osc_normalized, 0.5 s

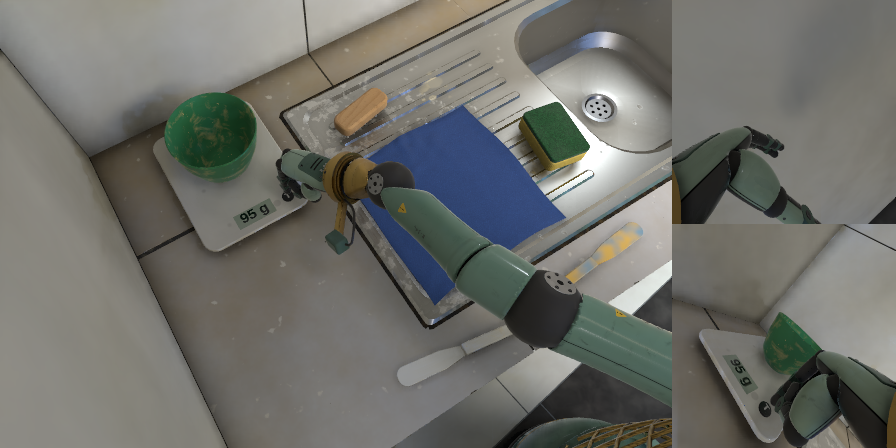R 315 -713 841, 20 -27 -94, 32 -89 33, 0, tips 18 37 67, 15 39 104, 5 36 62. L 438 -48 1078, 0 0 -100, -100 0 0, 81, tips 13 10 103, 18 -89 104, 3 -89 105. Camera 436 -352 1519, -20 -37 -91, -86 52 -2

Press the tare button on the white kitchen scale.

[0.009, -0.006, -0.055, 0.000, 0.000, 0.000, 1.00, 0.000, 0.000, 0.000, 0.000, 0.000, 0.000, 0.000, 0.000, 0.000, 0.000, 0.000, 0.000, 0.000, 0.000, 0.000, -1.00, 0.000, 0.000, 0.000, 0.000, 0.000, 0.000, 0.000, 0.000, 0.000]
